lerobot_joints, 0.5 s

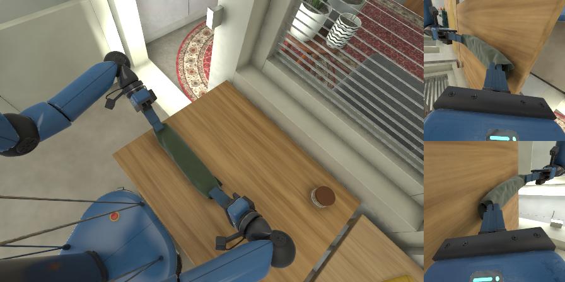R joints 18 3 86 56 -105 -11, 434 -144 49, 0 84 -54, 0 54 84, 2. L joints 18 2 87 55 -105 -10, 430 143 48, 0 -84 -55, -1 55 -84, 2. Torso joints 688. Base. Camera 293 -200 679, 35 27 -90, 76 -65 9
{"right_j1.pos": 18.1, "right_j2.pos": 2.9, "right_j3.pos": 86.4, "right_j4.pos": 55.7, "right_j5.pos": -104.8, "right_j6.pos": -10.9, "right_grip.pos": 2, "left_j1.pos": 18.1, "left_j2.pos": 2.2, "left_j3.pos": 87.2, "left_j4.pos": 55.3, "left_j5.pos": -104.7, "left_j6.pos": -10.3, "left_grip.pos": 2, "t1.pos": 687.7, "forward.pos": 0.0, "left.pos": 0.0, "turn_left.pos": 0.0}

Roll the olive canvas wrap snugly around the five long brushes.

{"right_j1.pos": 18.9, "right_j2.pos": 0.4, "right_j3.pos": 90.1, "right_j4.pos": 55.8, "right_j5.pos": -106.1, "right_j6.pos": -10.4, "right_grip.pos": 0, "left_j1.pos": 18.7, "left_j2.pos": -0.1, "left_j3.pos": 90.6, "left_j4.pos": 55.5, "left_j5.pos": -105.9, "left_j6.pos": -9.8, "left_grip.pos": 0, "t1.pos": 687.8, "forward.pos": 0.0, "left.pos": 0.0, "turn_left.pos": 0.0}
